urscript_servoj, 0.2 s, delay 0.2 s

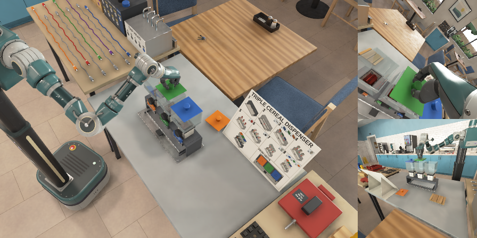R joints -12 62 43 98 57 -81 1, 421 -593 349, 1 -8 -100, 96 -29 4, 17, tips 15 30 124, 23 60 125, 7 63 126, -10 43 55, -22 42 51. Torso joints 792. Base. Camera -283 -1125 1320, 48 33 -82, 57 -82 0
servoj([-0.2140, 1.0751, 0.7576, 1.7074, 0.9879, -1.4066, 0.0136])
rq_move(211)
set_thumb([0.015, 0.030, 0.124])
set_index([0.023, 0.060, 0.125])
set_middle([0.007, 0.063, 0.126])
set_ring([-0.010, 0.043, 0.055])
set_little([-0.022, 0.042, 0.051])
set_torso([0.792])
set_base([0.000, 0.000, 0.0000])

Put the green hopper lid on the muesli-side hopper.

servoj([-0.2316, 1.0153, 0.7574, 1.7220, 0.9590, -1.3577, -0.0023])
rq_move(250)
set_thumb([0.014, 0.040, 0.122])
set_index([0.023, 0.057, 0.125])
set_middle([0.006, 0.055, 0.123])
set_ring([-0.010, 0.043, 0.056])
set_little([-0.021, 0.042, 0.051])
set_base([0.000, 0.000, 0.0003])
